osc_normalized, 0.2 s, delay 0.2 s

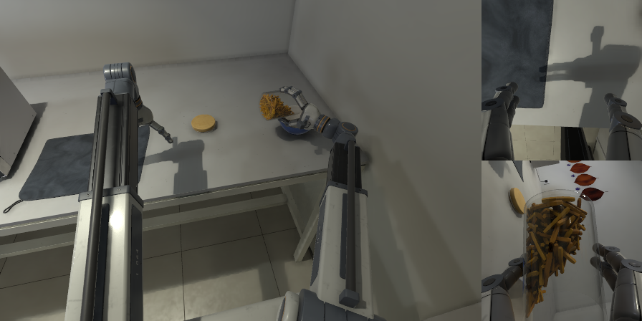R 730 -315 153, 77 64 6, 4 -14 99, 90, tips 0 -54 145, 12 54 147, -12 52 147. L 684 170 98, 0 0 -100, 0 -100 0, 126, tips 0 75 145, 12 -74 147, -12 -74 147. Camera 39 -17 666, 65 -14 -74, -21 -98 0

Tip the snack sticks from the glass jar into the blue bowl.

[0.002, -0.002, -0.003, 0.027, 0.008, 0.000, -0.20, 0.000, 0.000, 0.000, 0.000, 0.000, 0.000, 0.000, 0.000, 0.000, 0.000, 0.000, 0.000, 0.000, 0.000, 0.000, -1.00, 0.000, 0.000, 0.000, 0.000, 0.000, 0.000, 0.000, 0.000, 0.000]
